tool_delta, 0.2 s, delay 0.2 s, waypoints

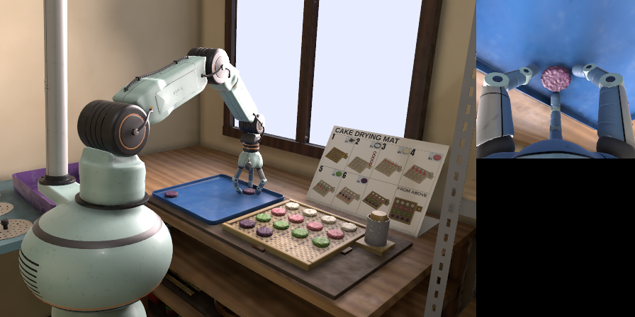R 54 517 1456, -1 100 0, -80 0 59, 60, tips 0 -38 146, 33 19 147, -33 19 146. Base. Camera 1349, 1 26 96, 100 -2 0

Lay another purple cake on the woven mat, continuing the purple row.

R500500500500500500473t500512500i490494500m510494500 B499500500
